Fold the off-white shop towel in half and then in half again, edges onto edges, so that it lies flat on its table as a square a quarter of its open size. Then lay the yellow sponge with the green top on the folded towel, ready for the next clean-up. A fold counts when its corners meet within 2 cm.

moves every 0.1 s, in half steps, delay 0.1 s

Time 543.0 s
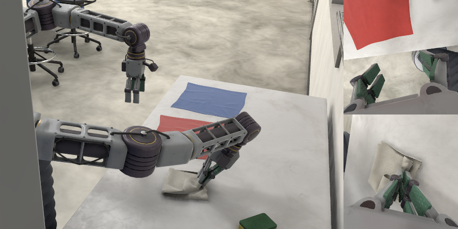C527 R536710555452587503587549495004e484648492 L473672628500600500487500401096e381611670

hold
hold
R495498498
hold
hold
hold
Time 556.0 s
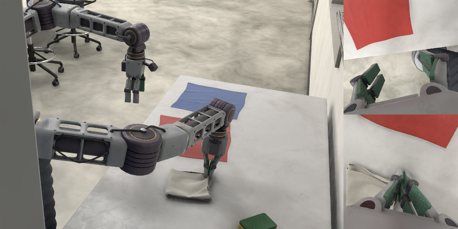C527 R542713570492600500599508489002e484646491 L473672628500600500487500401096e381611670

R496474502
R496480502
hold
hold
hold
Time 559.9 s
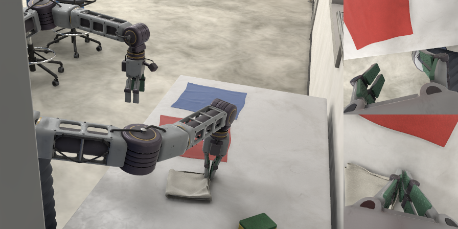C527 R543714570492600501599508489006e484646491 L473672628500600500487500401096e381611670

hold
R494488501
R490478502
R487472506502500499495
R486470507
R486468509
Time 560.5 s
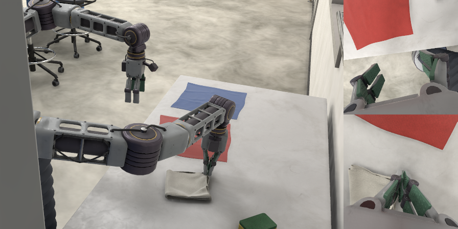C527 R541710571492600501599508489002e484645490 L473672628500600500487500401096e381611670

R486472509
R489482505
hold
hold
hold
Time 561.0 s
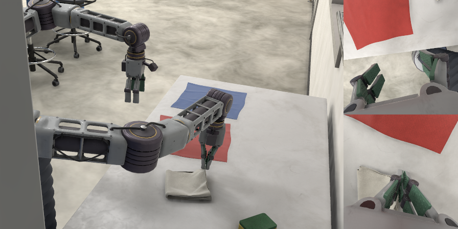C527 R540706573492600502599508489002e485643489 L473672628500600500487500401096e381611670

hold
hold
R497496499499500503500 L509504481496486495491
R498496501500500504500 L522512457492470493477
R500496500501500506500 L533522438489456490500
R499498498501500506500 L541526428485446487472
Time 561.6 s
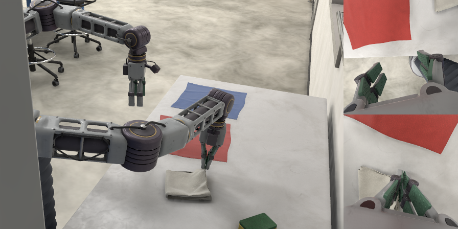C527 R540706573490599501599510489002e485643490 L476674622504600496501496400079e382612669

R497498499502502508500 L544526420484442485500
R497498499500500509500 L542526421482440486483e535512477
R499496498500500509500 L542526421482438484500e535508475
R497496499501500506500 L542526425482438484482e536506472
R496496500501500506500 L542524425482438484500e538508469
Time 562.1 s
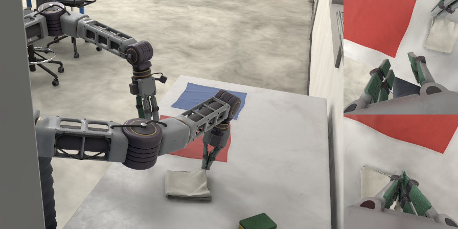C527 R540706573482598502598518489002e484644494 L488681602520597488551479416045e391614663

R497496499502500508500 L541524428484440485481e539510466
R497496499502500508500 L539524429484442485500e540510463
R497496499499500507500 L538526431484444485485
R496496500499500507500 L537528434485448487500
R497496499501500506500 L537530437487452486495
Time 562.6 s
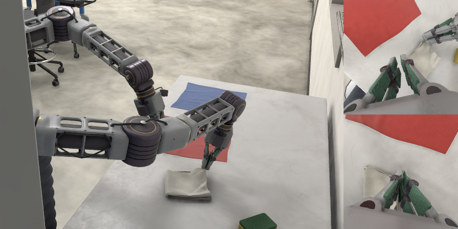C527 R540706573475597502596525489002e484644498 L499689583537592489582462456010e401615654

R497498499501500506500 L535530442488458488500
L527530450490466489495
R496496500499500503500 L522534463492474493500
L519540469495482494500
R496496500501500502500 L517548479498488496500
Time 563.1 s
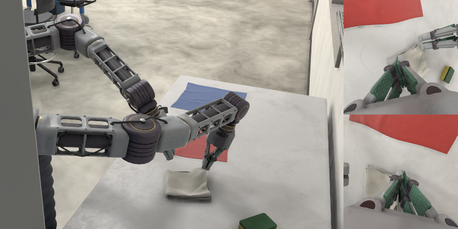C527 R540706572471596503595529489002e483644501 L508698570547588494587453487000e410619642

L512552483499496498500
R496496500 L508548489
L506538493
L502522495
L499508498
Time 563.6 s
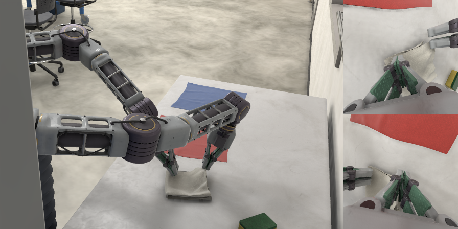C527 R541706573470595503595530489002e483644502 L511711566547588495587452490000e415627636

hold
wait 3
L496496502
R492496502
hold
L496496502
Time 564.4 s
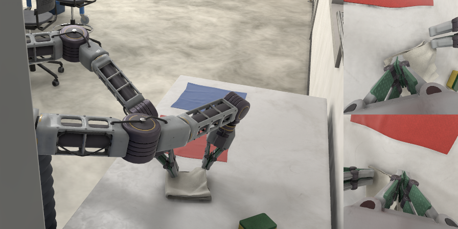C527 R540706573470595503595530489002e483644502 L511711566548588495587452490000e415628635

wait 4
L498498501
hold
L498500501
hold
hold
hold
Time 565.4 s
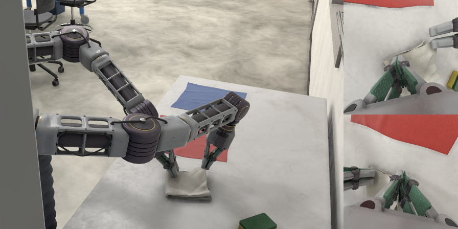C527 R540706573470595503595530489002e483644502 L512712566548588495587452490000e415628635

R495496498
hold
L498498501
hold
L497500499
hold
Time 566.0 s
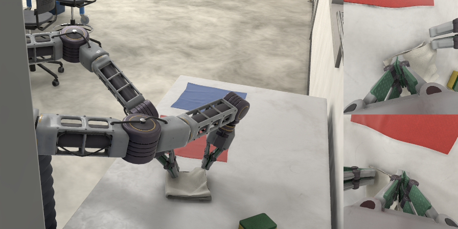C527 R540706573470595503595530489002e483644501 L512712566548588495587452490000e415628635

hold
hold
hold
L498498501
hold
L498498501
L498498501
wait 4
L498498501
L498500501
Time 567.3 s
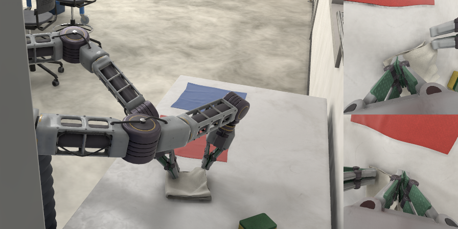C527 R540706573470595503595530489002e483644501 L512713566548588495587452490000e415629635

hold
hold
hold
L498498501
hold
hold
L497498499
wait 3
R490502502
R483510506
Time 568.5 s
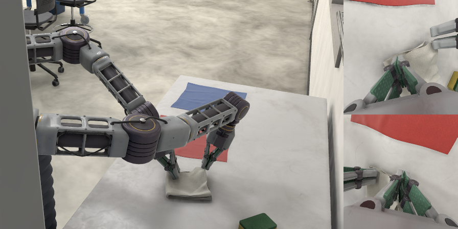C527 R540706573470595503595530489002e483644501 L512713566548588495587452490000e416629634

R483516506
R488516503
R492518502
R494516501
R496508500
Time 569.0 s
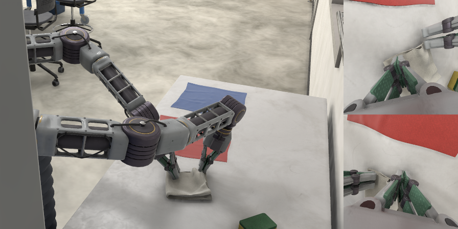C527 R538710574470595503595530489002e483646501 L512713566548588495587452490000e416629634

hold
R496496500
hold
R496498500
R496500500
R496504500502498499500
hold
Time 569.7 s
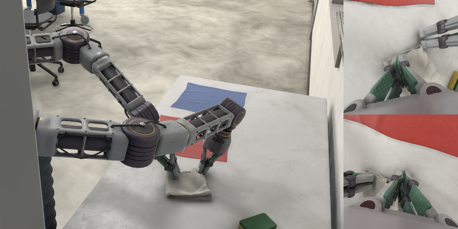C527 R538712574470595503595530489002e482647501 L512713566548588495587452490000e416629634

hold
hold
R496500500
R494502501
R494502501
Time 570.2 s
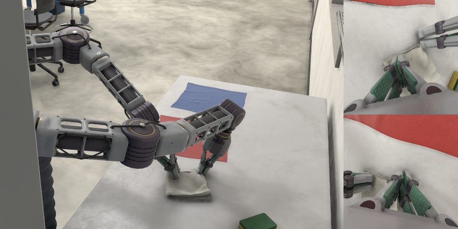C527 R538713574471596504595530490002e482648501 L512713566548588495587452490000e416629634

R494504501
hold
hold
L493498503
L488498503
L485498505
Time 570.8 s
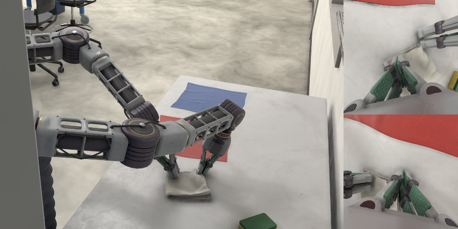C527 R538713574471596503595529490002e482648501 L512713566548588495587452490000e415629635

L482498504
L482498504
L482498504
hold
hold
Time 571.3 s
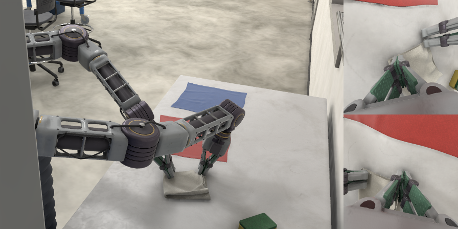C527 R538713574471596503595530490002e482648501 L508713567548588495587452490000e414628637

hold
L492498502
L486498502
L484498503
L481500502
L481500502
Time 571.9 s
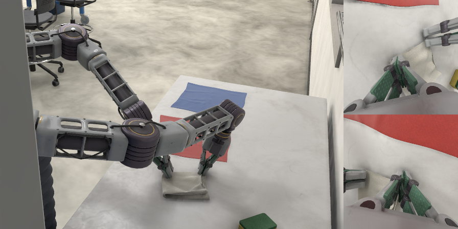C527 R538713574470595503595530490002e482648501 L506713567548588495587452490000e413627639

R495502498500500500514 L486498502
hold
R497498499500500496514
R505498496499500483500
R510496493497500470500
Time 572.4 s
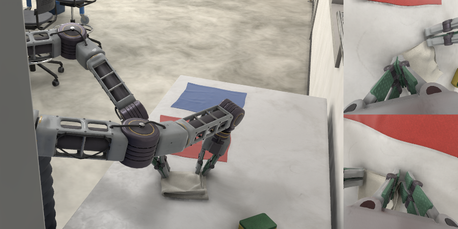C527 R537713574471596503595529490018e482648501 L504713567548588495587452490000e413627640

R513496490496502462500
R512498492497502461500
R513498494498500468500
R516498492498500477500
R521500492
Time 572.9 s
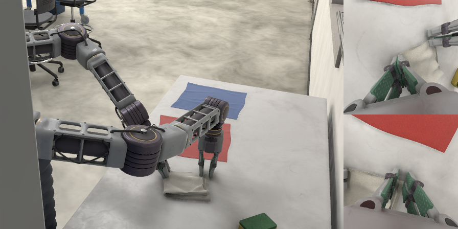C527 R541713572500600500599500489021e484645489 L504713567548588495587452490000e413627640

R521498492500500496503 L498494501500500500510
R514486496 L494474501500500500508
R504472498500500500507 L488452503500500500516
R497458499 L483434506
R495452498500500500505 L476430511501500502521
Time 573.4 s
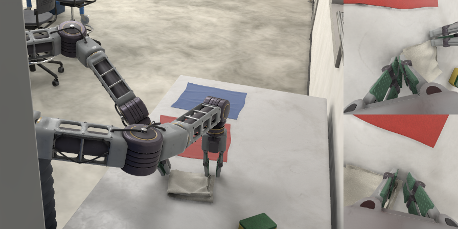C527 R546711571505600500599495489028e485644488 L503709567548588495587452490006e412624641

R492456497 L468432522500500504500
R491462495501500502507 L461440536500500509518
R490466493 L450444554502500514500
R489466494499500503508 L439442568501500517524
R486468493499500503500 L429442580500500520500e440468557
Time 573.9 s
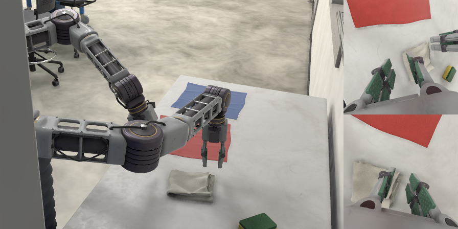C527 R545701570505600500599495489039e485640485 L495693575543590495590457490043e404615650

R483468492499500503508 L425444586501498522525
R483470492500500504500 L425444586502498523500
R485470492500500504506 L427446585502500523522
R486474493 L432450581504500522500
R487476495501500502503 L436456572503500521511
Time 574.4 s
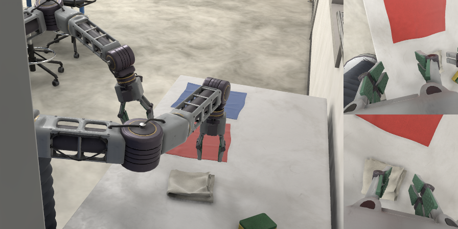C527 R541693568502600500599498489057e485638482 L477679596526596497596473490085e387608664

R490482493 L452466553503500516500
R493486494501500502500 L467476538501500511500
R495492498 L483490519501500506500
L493496508
hold
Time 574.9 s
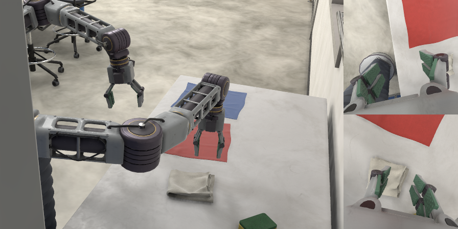C527 R539690567500600501599500489060e485636480 L466671608515599498598484489096e377607671

hold
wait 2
R497496499
hold
hold
R500514500500500500483
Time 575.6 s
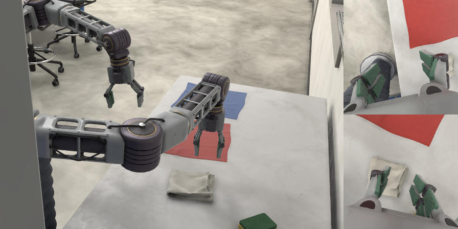C527 R540690567500600500599500489060e485636481 L466671609515599498598485489096e377607670

R503530501500500500465
R504540503
R504538503500500500464
R503540501
R503538501500498500485
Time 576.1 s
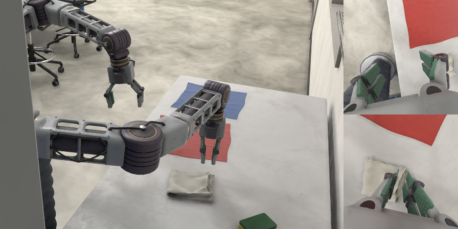C527 R541698567500600500599500489015e485639482 L466671609515599498598485489096e377607670

R504538500
R505534502
R506530499
R507526497
R508522498
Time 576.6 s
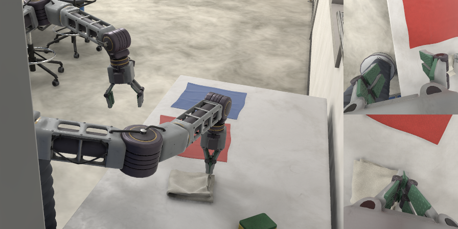C527 R543708568500600500599500490000e485643485 L466671609515599498598485489096e377607670

R508518498
R504516498
R502512499
R500506500
R497498499
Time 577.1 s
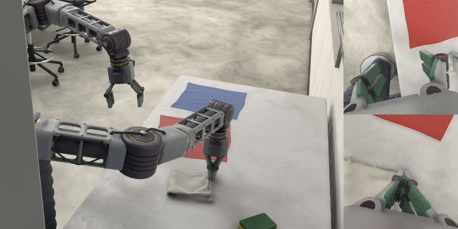C527 R545713567500600500599500490000e484646486 L466671609515599498598485489096e377607670

R496480497
R496460495500502500500
R495442489500514500500
R491438480500528500500
R486452471500546500500
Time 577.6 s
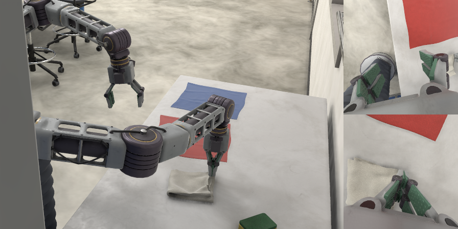C527 R545707566500600500599500486000e485643484 L467671609515599498598485489096e377607670

R485474463498562501500
R485486458498572501500
R485490458498574501500
R484492461500574500500
R485492463500574500500
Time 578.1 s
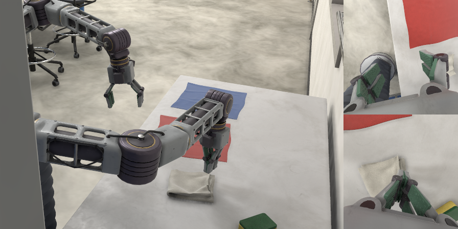C527 R542700557500600500577500436000e484641473 L466671609515599498598485489096e377607670

R484492461498574501500
R484494461498574501500
R483496459500574500500
R485500458500570500500e494496468
R488514461498556501500 Le505496496
